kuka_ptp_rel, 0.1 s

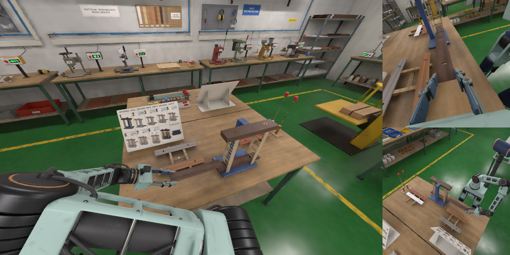R joints -75 57 -40 109 -9 61 -45, 365 87 95, 0 -82 -57, -100 -1 1, 49. Torso joints 430. Base. Head -20 39. Camera 1 107 717, 73 -26 -63, -33 -94 0

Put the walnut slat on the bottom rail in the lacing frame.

PTP_REL {A1 0.85, A2 -0.47, A3 -0.58, A4 2.42, A5 -1.07, A6 -2.60, A7 -0.20}
GRIP(38.9)
